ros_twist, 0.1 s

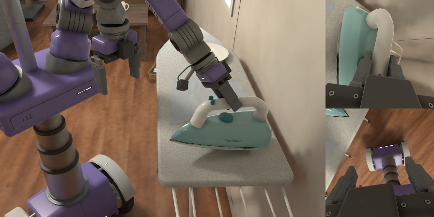R 429 35 1131, 0 0 -100, 0 -100 0, 94. L 632 256 1042, 63 19 -75, 73 -47 50, 33. Camera 954 -361 1533, -55 58 -60, 73 69 0

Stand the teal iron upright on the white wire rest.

right_twist: {linear: {x: 0.000, y: 0.000, z: 0.000}, angular: {x: 0.00, y: 0.00, z: 0.00}}
right_gripper: {position: 0.094}
left_twist: {linear: {x: 0.000, y: 0.000, z: 0.000}, angular: {x: 0.00, y: 0.00, z: 0.00}}
left_gripper: {position: 0.000}
